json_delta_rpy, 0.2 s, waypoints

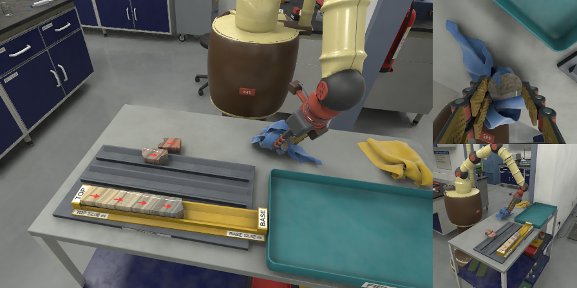R 511 130 87, -45 -17 -88, 60 -79 -15, 48. Base. Camera 1110 5 583, -74 -9 -67, -15 99 3

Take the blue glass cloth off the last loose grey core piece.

{"arm": {"position": {"x": 0.2, "y": -3.2, "z": 13.7}, "rotation": {"roll": 0.7, "pitch": -7.3, "yaw": -4.9}, "grip": 0.30}}
